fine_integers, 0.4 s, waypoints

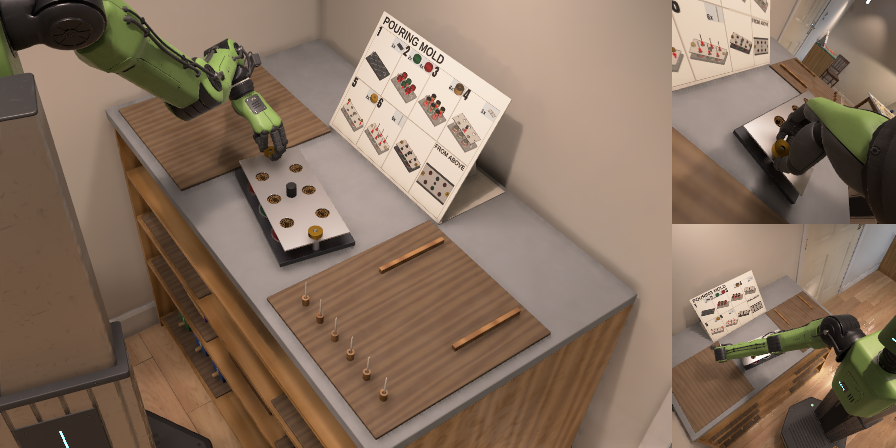R 351 -510 67, -5 -4 -100, -90 -42 6, 24, tips 12 26 125, 24 66 125, 6 65 125, -10 43 56. Base. Camera -946 -198 1120, 68 -25 -69, -33 -94 1
35119,-50982,6726,26010,-16516,-382,2422,1187,2639,12457,2398,6583,12498,576,6540,12505,-1048,4289,5560,0,0,0

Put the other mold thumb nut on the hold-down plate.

35032,-51120,6801,25989,-16500,-366,3858,1408,1867,12456,2404,7239,12522,560,7292,12503,-1048,4039,6061,1,0,2
